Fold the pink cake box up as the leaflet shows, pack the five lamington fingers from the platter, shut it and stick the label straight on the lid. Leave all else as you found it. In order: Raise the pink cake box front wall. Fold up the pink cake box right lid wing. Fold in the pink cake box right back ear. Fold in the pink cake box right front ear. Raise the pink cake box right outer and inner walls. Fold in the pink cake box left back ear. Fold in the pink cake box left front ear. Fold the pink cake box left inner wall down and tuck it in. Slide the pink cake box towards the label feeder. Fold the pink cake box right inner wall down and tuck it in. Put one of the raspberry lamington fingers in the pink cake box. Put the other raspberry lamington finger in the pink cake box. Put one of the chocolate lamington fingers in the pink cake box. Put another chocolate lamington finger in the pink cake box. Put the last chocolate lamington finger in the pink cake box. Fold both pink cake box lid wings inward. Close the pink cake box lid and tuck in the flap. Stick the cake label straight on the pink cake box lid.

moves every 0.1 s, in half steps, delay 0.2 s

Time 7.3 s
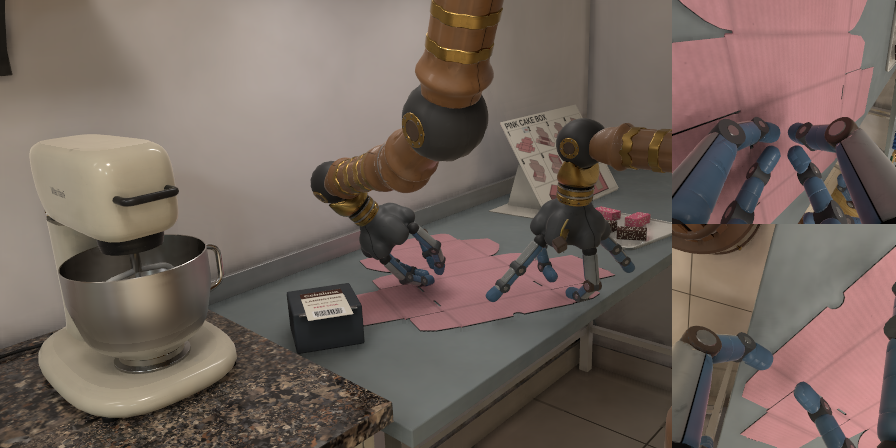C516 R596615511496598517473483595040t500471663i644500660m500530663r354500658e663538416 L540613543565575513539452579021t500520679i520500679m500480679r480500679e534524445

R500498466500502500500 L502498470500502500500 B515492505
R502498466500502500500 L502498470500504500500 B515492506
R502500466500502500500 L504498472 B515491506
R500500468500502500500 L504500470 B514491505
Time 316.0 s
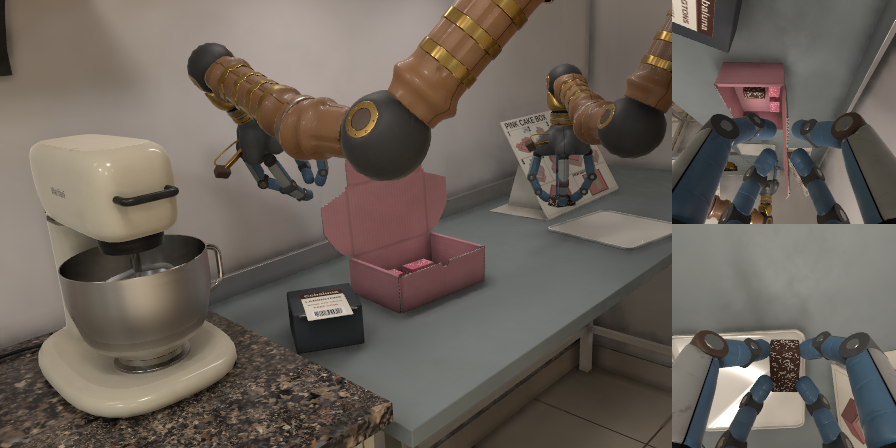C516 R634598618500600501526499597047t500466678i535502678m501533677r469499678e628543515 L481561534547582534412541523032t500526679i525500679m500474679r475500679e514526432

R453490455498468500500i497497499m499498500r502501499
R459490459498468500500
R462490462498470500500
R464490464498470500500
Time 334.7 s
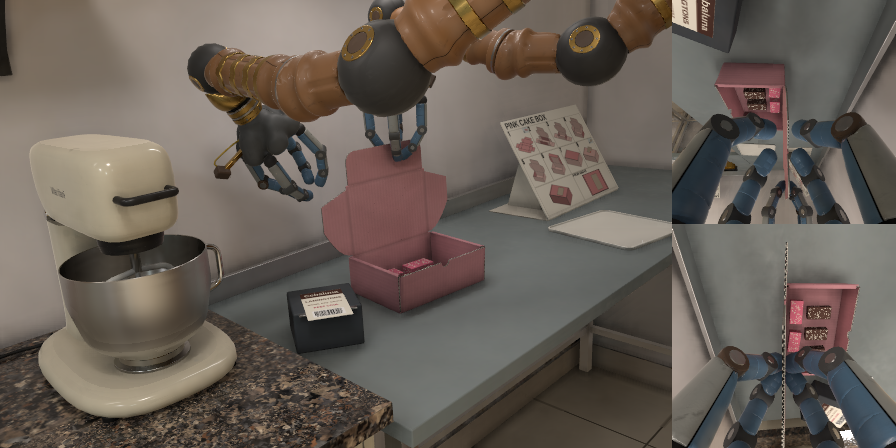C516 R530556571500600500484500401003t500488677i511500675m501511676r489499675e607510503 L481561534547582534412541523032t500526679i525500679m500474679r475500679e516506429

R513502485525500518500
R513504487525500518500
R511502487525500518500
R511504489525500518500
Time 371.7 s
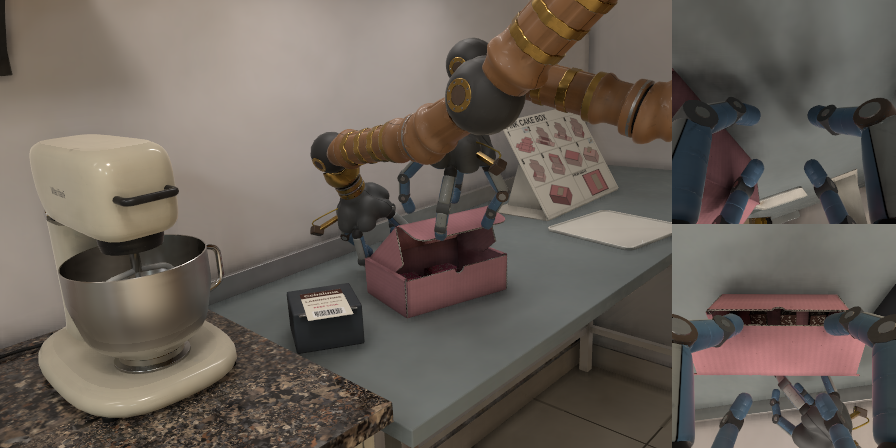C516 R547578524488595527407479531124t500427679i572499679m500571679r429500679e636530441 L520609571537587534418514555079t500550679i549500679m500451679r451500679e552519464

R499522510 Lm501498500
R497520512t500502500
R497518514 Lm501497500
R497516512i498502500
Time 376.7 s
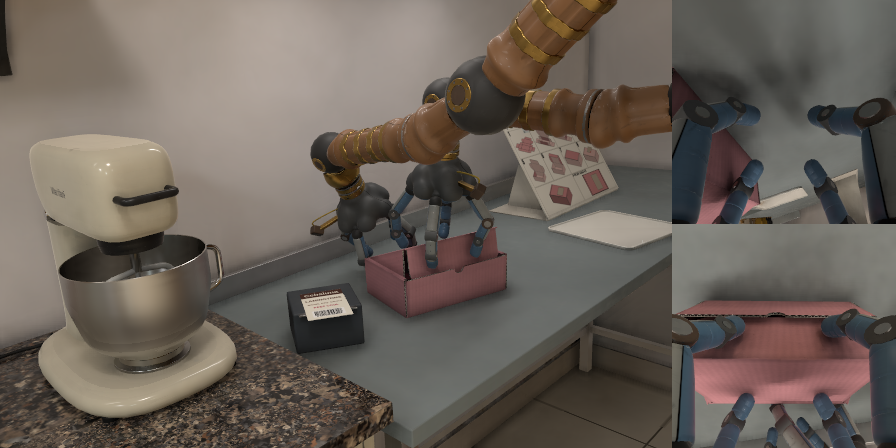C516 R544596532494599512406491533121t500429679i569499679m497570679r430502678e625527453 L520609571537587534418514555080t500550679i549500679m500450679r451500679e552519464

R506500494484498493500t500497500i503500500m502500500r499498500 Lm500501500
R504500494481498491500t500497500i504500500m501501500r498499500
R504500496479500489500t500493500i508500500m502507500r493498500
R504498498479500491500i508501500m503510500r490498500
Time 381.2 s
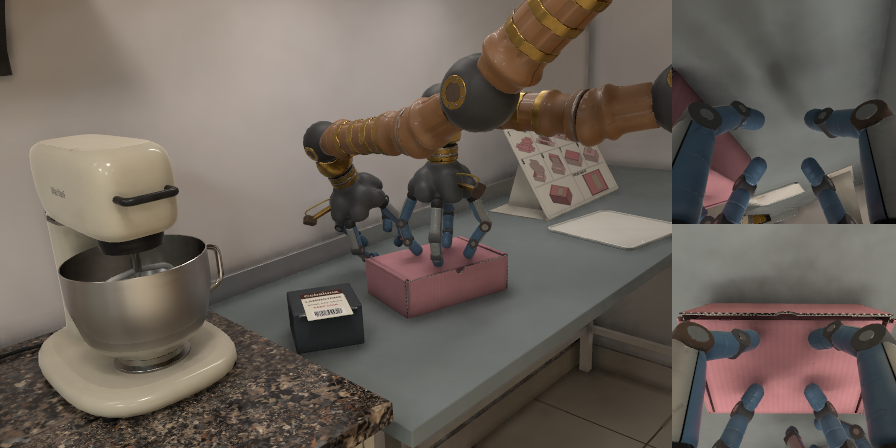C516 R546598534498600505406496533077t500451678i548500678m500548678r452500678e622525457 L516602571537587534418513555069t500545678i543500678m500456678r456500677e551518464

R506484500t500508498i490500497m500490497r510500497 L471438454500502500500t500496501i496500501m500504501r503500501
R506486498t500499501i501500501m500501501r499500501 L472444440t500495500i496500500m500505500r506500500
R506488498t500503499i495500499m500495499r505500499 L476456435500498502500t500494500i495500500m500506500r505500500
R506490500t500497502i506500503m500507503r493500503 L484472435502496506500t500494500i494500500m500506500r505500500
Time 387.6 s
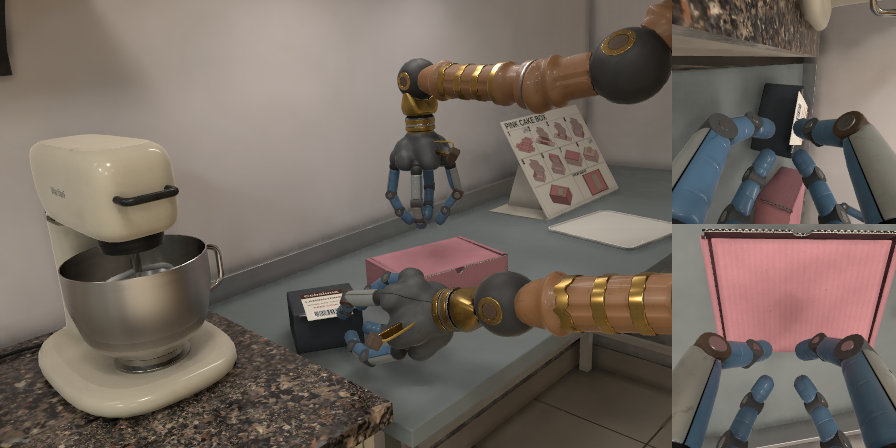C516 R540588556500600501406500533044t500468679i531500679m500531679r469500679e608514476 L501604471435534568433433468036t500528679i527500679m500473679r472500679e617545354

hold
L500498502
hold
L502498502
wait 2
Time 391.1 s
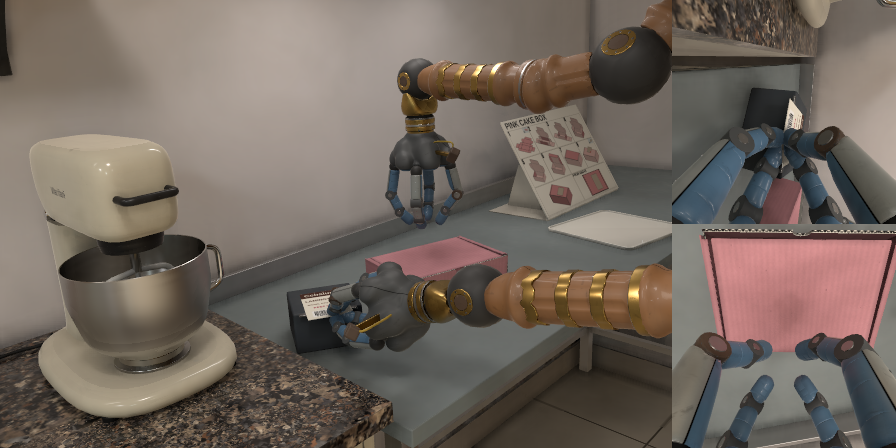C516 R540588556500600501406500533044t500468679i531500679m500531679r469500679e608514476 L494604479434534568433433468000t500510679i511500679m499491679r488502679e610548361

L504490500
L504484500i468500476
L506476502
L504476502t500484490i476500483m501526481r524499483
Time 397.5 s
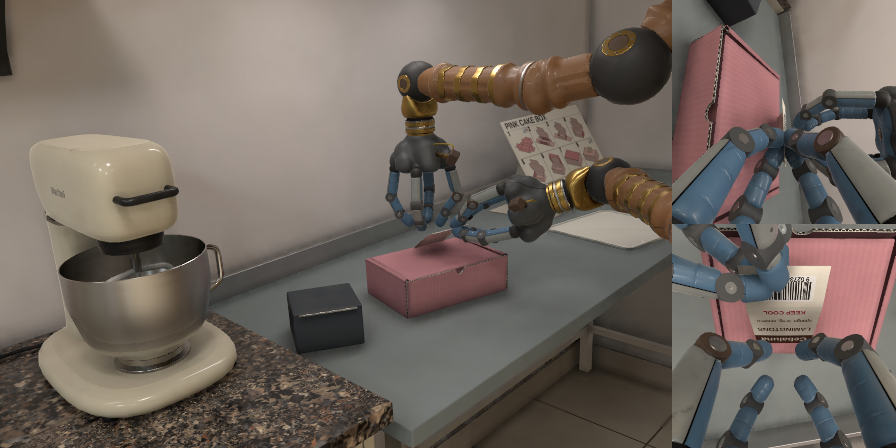C516 R540589556500600500406500533044t500468679i531500679m500531679r469500679e608515476 L555588535415534540452418469000t500510679i510500678m499491679r489501678e614555403

R502514498 L505510492
R502514500 L506508494
R502514500 L506506496
R500514500 L504504498
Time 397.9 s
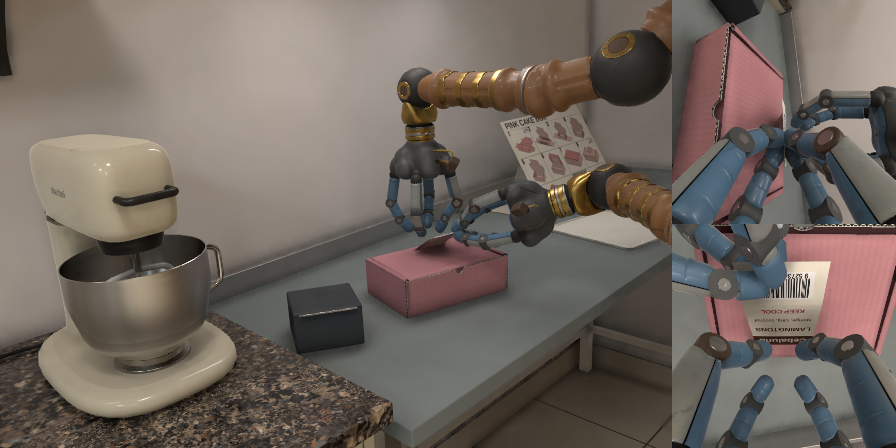C516 R540593556500600500406500533044t500468679i531500679m500531679r469500679e608515477 L556591534415534540453417469000t500510679i510500678m499491679r489501678e613555403

R500514500e495494508 L502502498
R502512502
R502508500
R502506500 Lt500489494m502525483r524499484
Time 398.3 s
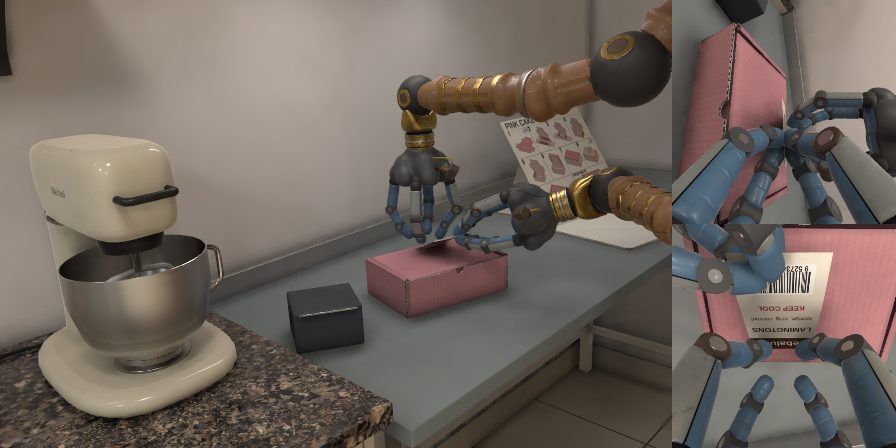C516 R540596556501600500406500533044t500468679i531500679m500531679r469500679e609516478 L556592534415534540453417469000t500510679i510500678m499491679r489501678e614555402

hold
hold
hold
L502498498500502500500
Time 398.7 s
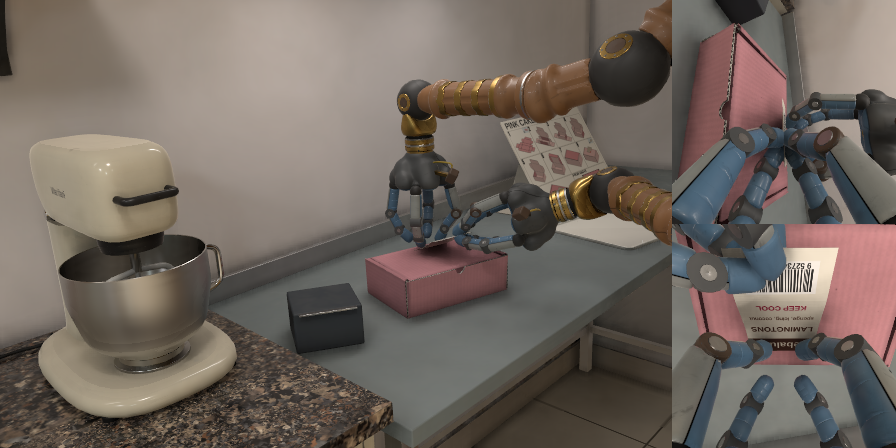C516 R540598557500600501406500533044t500468679i531500679m500531679r469500679e609516478 L556592534415534540453417469000t500510679i510500678m499491679r489501678e614555402

R504500498 L500498496500504500500t500492495i483500489m502520487r519499488
Lt500497498i494500496m501507496r507500496
L500500496t500501500i501500500m500499500r499500500
Lt500501500i501500500r499500500
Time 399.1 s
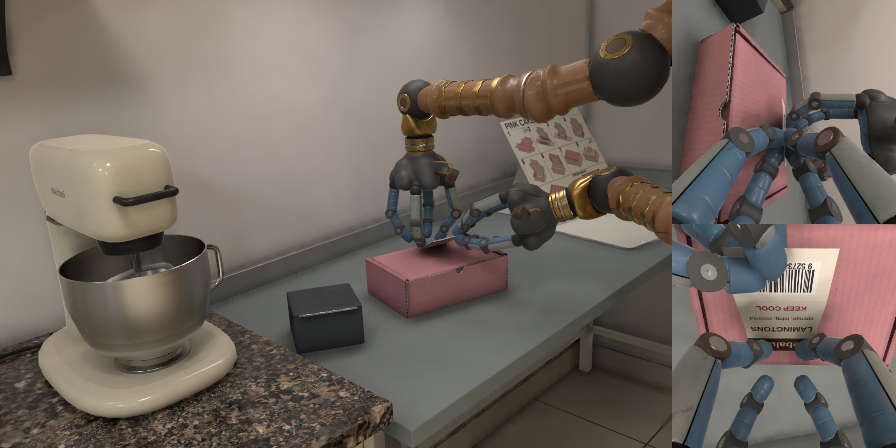C516 R540598557500600501406500533044t500468679i531500679m500531679r469500679e609516478 L556592534415534541452418470000t500511679i510501678m499491679r489501678e615555401

Lt500502500i501500500m500498500r498500500
Lt500502499i501500499m500498499r498500499
Lt500503499i502500499m500496499r498500499
Lt500503500r500500499
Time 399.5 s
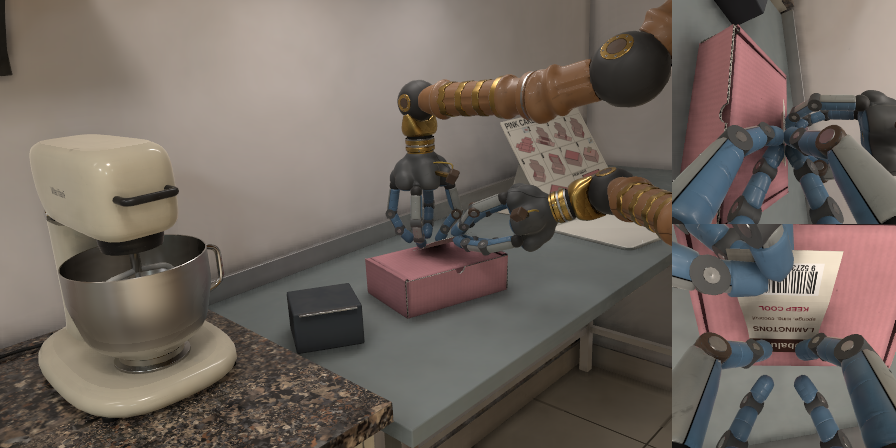C516 R540598557500600501406500533044t500468679i531500679m500531679r469500679e609516478 L556592533415534541452418470004t500513679i513500679m500489679r486501679e615555401

Lm500497500
R502500500
R502504500
R502506498
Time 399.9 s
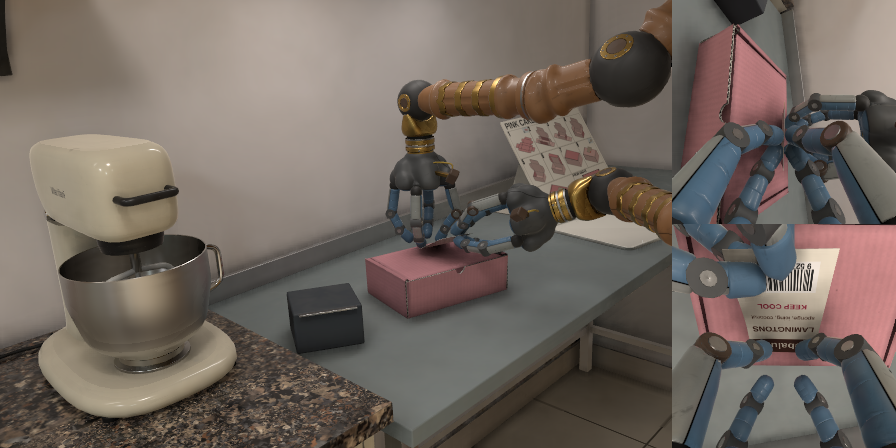C516 R540598557500600501406500533044t500468679i531500679m500531679r469500679e609516478 L556592533415534541452418470010t500516679i515500678m500486678r485501678e615555401

R502506498
R502506500
L504498500t500501500i501500500m500497500r499500500
R504502500 L508496497m500498500r498499501
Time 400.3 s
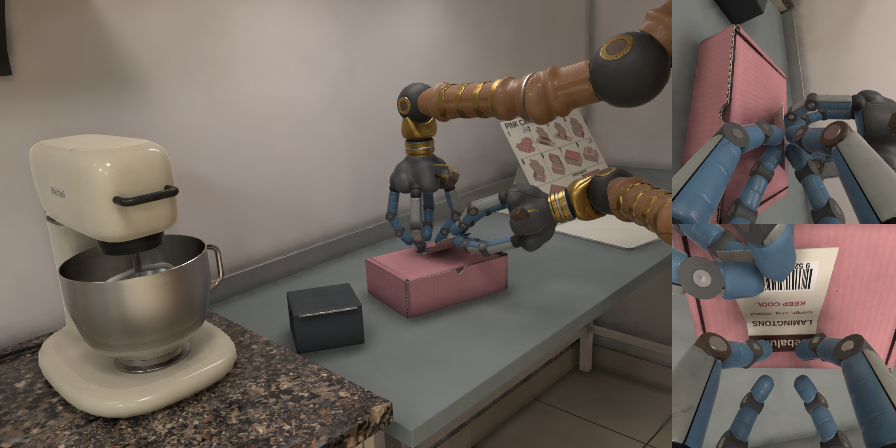C516 R540600556500600500406500533044t500468679i531500679m500531679r469500679e609516479 L556592533415534541452418470012t500516679i515500678m500485679r486501678e615555401

L514494495t500502500i503500501m500497500r497499501
L518492493t500501500
R502502500 L521490491t500503500i504500501m500499499r496499501
L527488486t500503500i504500500m500500498r496500500
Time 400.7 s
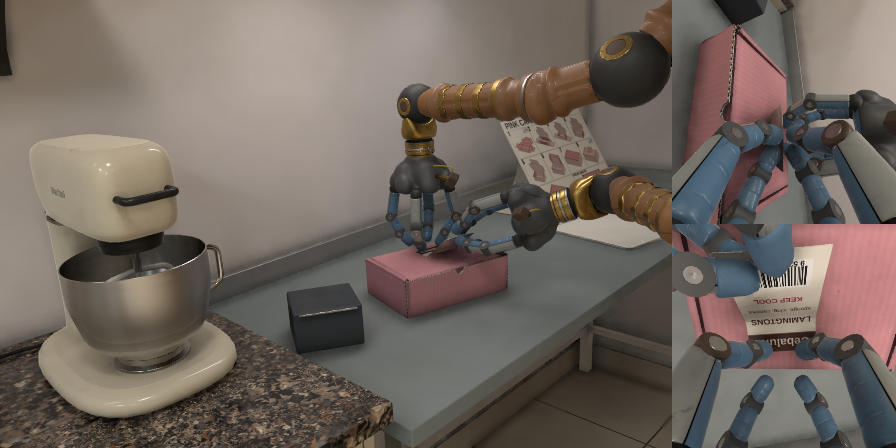C516 R540600556501600500406500533043t500468679i531500679m500531679r469500679e609516479 L557592533415534541452418470018t500517679i516500678m500480680r484501678e616555400

L533486482
L541480479t500505500i506500500m500497498r494500500
L549470477t500503500i503500500m500498499r497500500
L556464472t500507500i507500500m501492499r492500500
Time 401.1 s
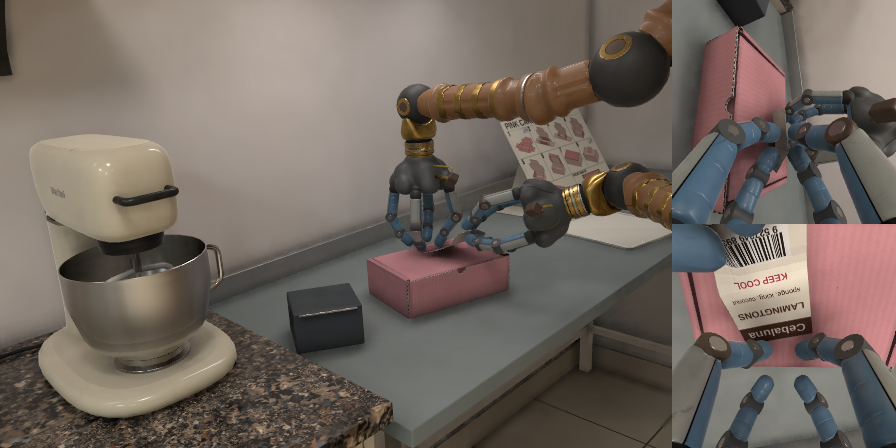C516 R540600556501600500406501533043t500468679i531500678m500531679r469500679e609516479 L562589530416534541452418470022t500520679i520500679m500478679r480500679e618554397

L560460470t500503500i503500500m501495500r497500500
L558456470t500507500i508500500m501489500r492500500
Ri501500501 L554454474t500508500i509500500m500487500r491500500
L541466481m500488500e515496489
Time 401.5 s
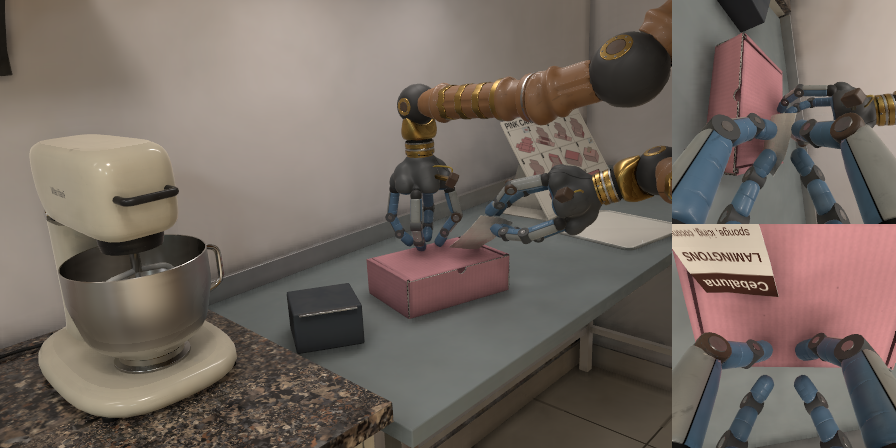C516 R540600556500600500406500533043t500469679i531500678m500531679r469500679e609516479 L574582524416534542452418470034t500526679i526500679m500473677r474500678e624553391

L527478488m500491501
Ri502500501 L514488495
Lm499499501
Rt500499501 Lm499501501
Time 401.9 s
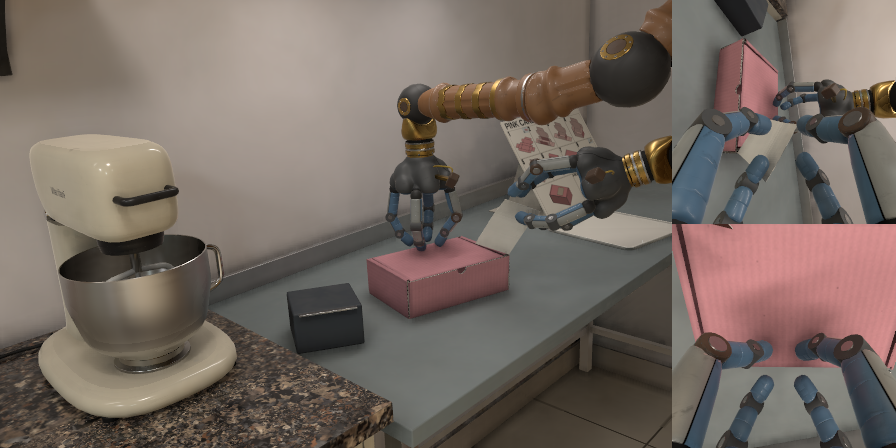C516 R540600556500600500406500533043t500469679i531500679m500531679r469500679e609516479 L583574520416534542452418470054t500534679i534500679m501460678r466500678e627552388

Lm499503501
Lm500504501
Lm500505500
Lm500505500
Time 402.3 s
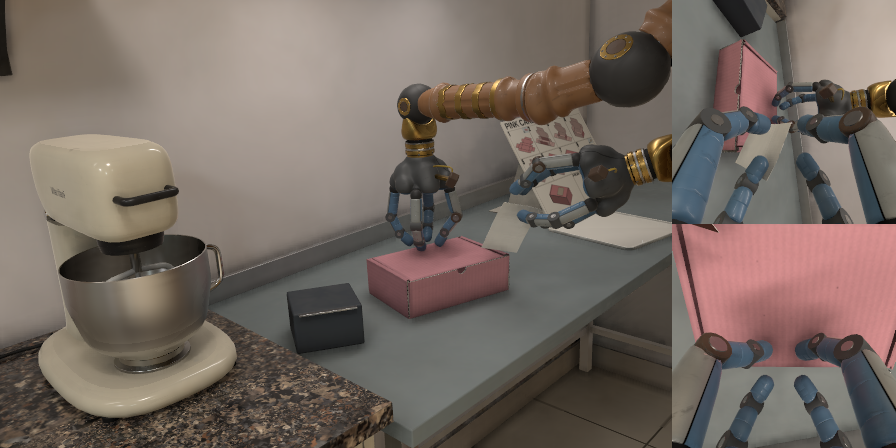C516 R540600556500600500406500533043t500469679i531500679m500531679r469500679e609516479 L583574520415534541452418470055t500534679i534500679m500459679r465500679e627552388

Ri503500501 Lm500504500
Lm500503500
hold
Rt500498500
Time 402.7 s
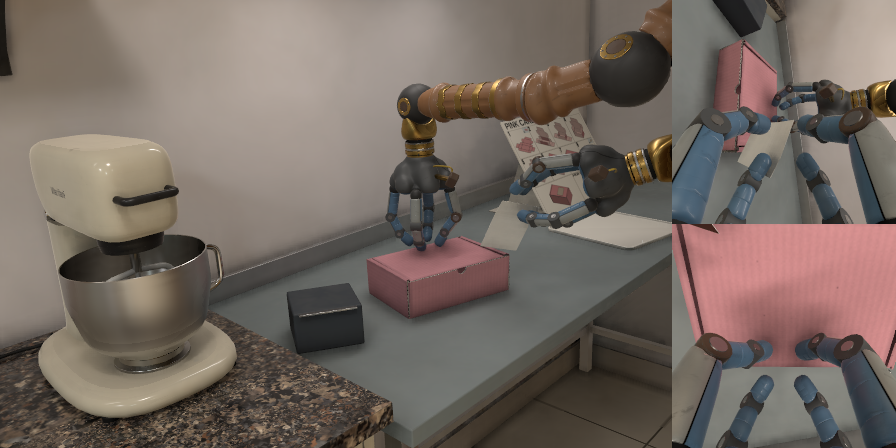C516 R540600556500600500406500533043t500469679i531500679m500531679r469500679e609516479 L583574520415534541452418470050t500534679i534500679m500465679r465500679e627552388

hold
hold
hold
Lm501500499
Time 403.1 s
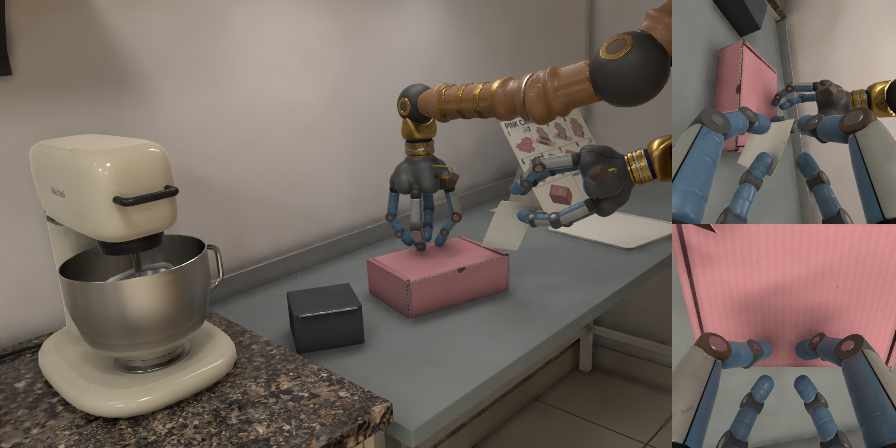C516 R540600557500600500406500533044t500468679i532500679m500531679r469500679e609516479 L583574520415534541452418470048t500534679i534500679m500466679r465500679e627552388

hold
Lm501499499
Rt500500501 Lm500499500
hold
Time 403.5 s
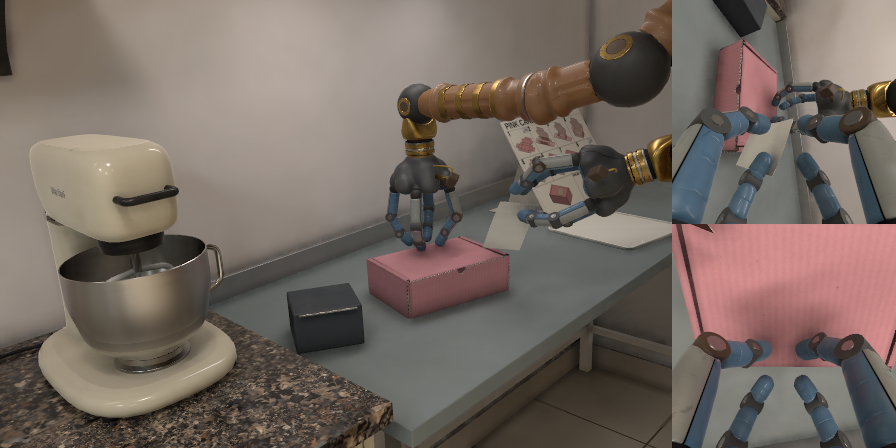C516 R540600557500600500406500533044t500468679i532500679m500531679r469500679e609516479 L583574520415534541452418470048t500534679i534500679m500467678r465500679e627552388

Ri502501501
Lm500499500
L502498500
R502496500 L500486502502498500500m499499501
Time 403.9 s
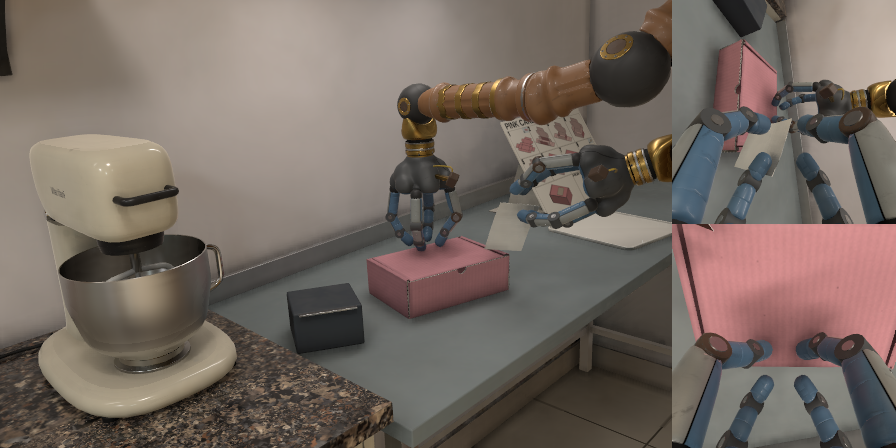C516 R540600556500600500406500533043t500468679i532500679m500531679r469500679e609516479 L583574520415534541452418470049t500534679i534500679m500466678r465500679e627552388

R502488500 L496476502504494498500
R500478502t500500499i500499500 L490476505506490498500
R498470504i499499499 L482482507508488495500
R498470504 L477492510510488495500
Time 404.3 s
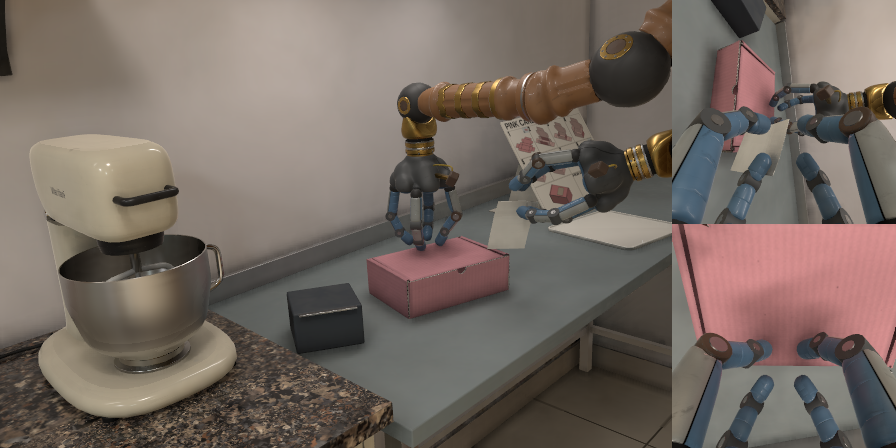C516 R540599557500600500406500533044t500468680i533501680m500531679r469500679e609516479 L582571520415534540452418468050t500534679i534500679m500464679r465500679e626553389

R498470506498500500500 L469502512510486495500m500501500
R499472512498500498500 L465506514510486493500
R495472516498500498500 L461506519512486493500
R493474518 L459506519512486495500
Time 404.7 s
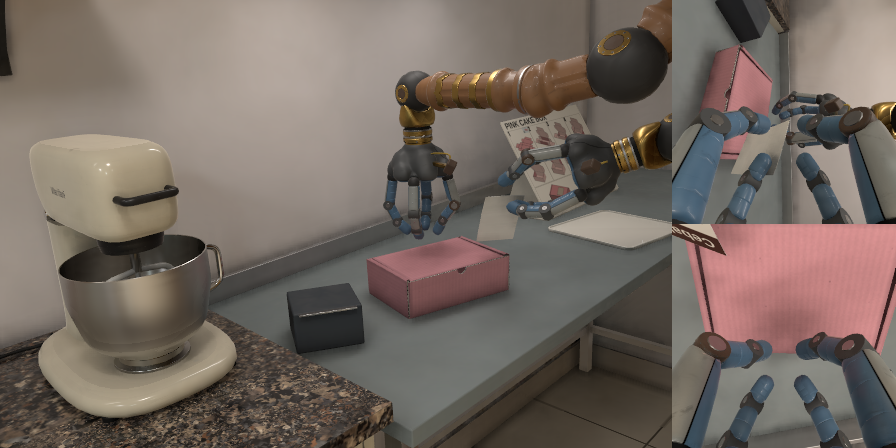C516 R539593558500600500406500533044t500468679i532500679m500531679r469500679e607514479 L577570522412534534453422457050t500534679i534500679m500465679r465500679e622554396

R493476520498500500500 L461508519510486493500
R493478522498500498500 L461508519508488494500
R492480525498500498500e480470535 L459508521506490496500
R491484519 L459508525506492496500
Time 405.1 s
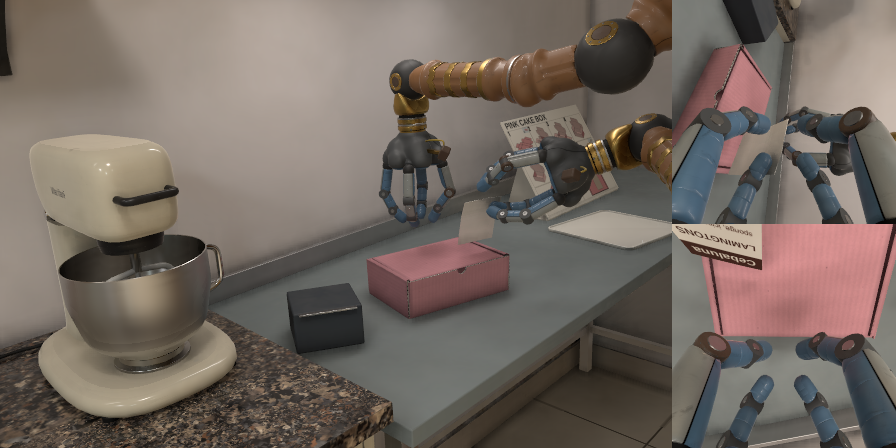C516 R537588562501600499406501533044t500468679i532500679m500531679r469500679e604510483 L568572526411536527455429446049t500534679i534500679m500465679r465500679e613555405

R495490514 L462508526506492496500
R498494506 L462508526506492496500
L464506526506494498500
L471504520504494498500
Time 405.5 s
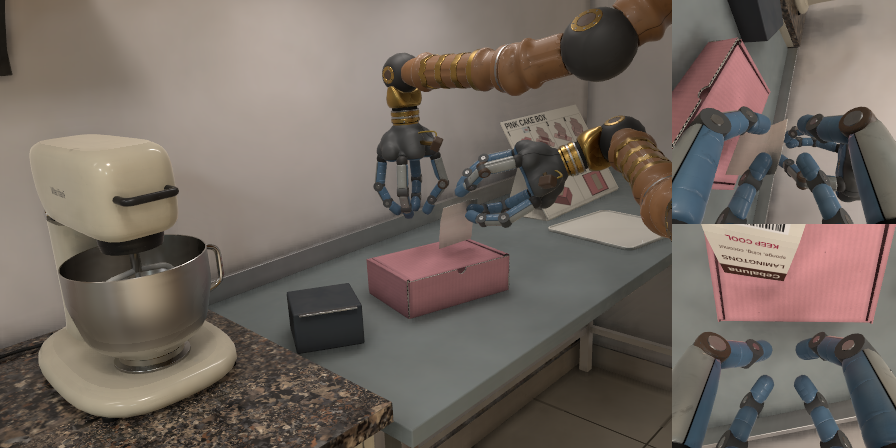C516 R535584567502600497406503533044t500468679i532500679m500531679r469500679e601506489 L558574532410537522457433440049t500534679i535500679m500465679r465500679e604555413

L481504513502496498500
L490502507
hold
hold
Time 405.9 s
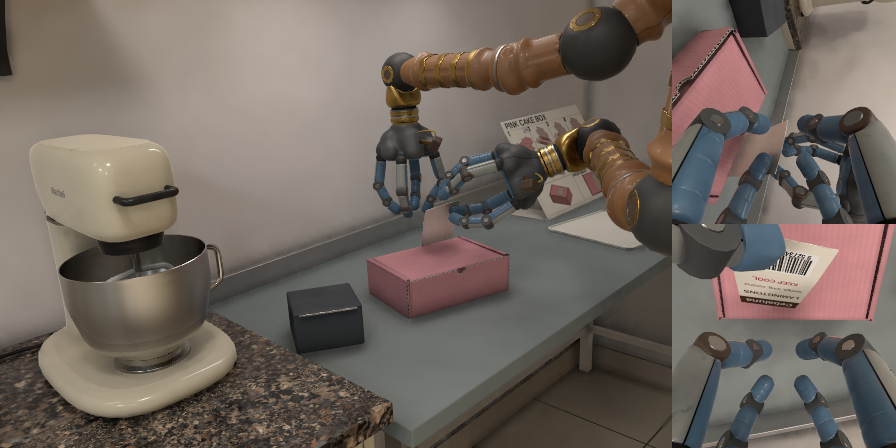C516 R535584567502600498406503533044t500468679i532500679m500531679r469500679e601506489 L551576536409537519459435435049t500534679i534500679m500465679r465500679e597553420

hold
hold
L500498498500492500500
L498496500500484500500
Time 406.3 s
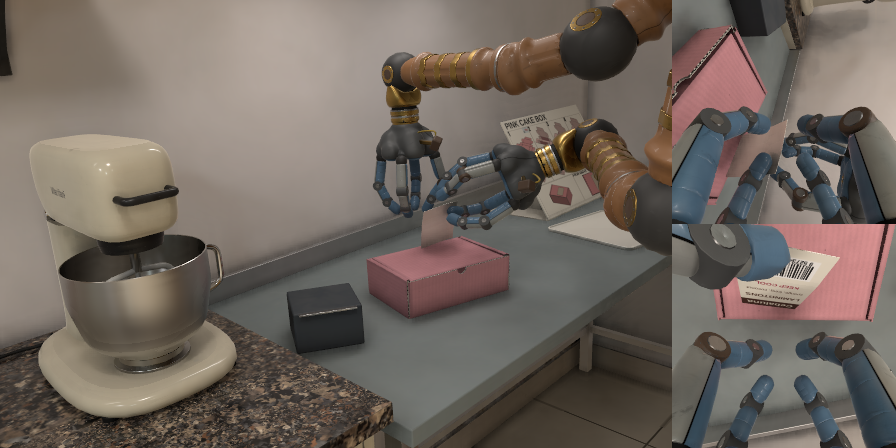C516 R535584567502600498406503533044t500468679i532500679m500531679r469500679e601506489 L551576536410538520459435436049t500534679i534500679m500465679r465500679e597553420

L498496504500480500500
L498498506500476500500
L500500506500478498500
L502504502500482498500
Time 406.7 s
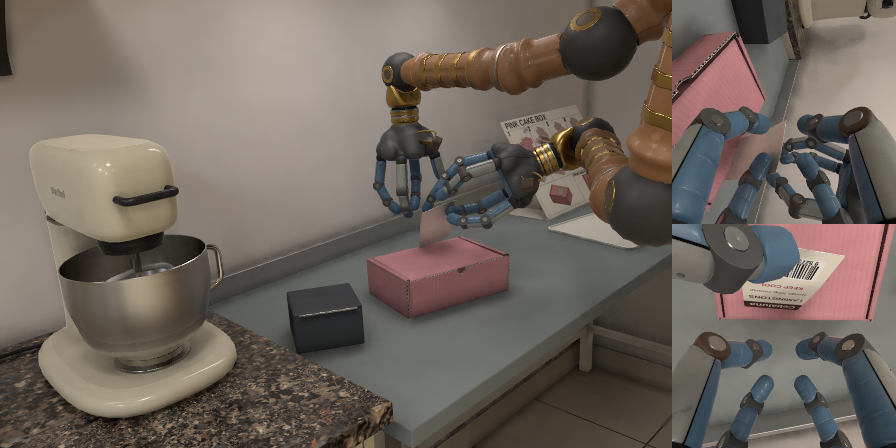C516 R535584567502600498406503533044t500468679i532500679m500531679r469500679e601506489 L550576536408537511466436432049t500534679i535500679m500465679r465500679e592551427

L508508494500488500500
L513514487
R506498494 L515518485
R505500492 L515522483
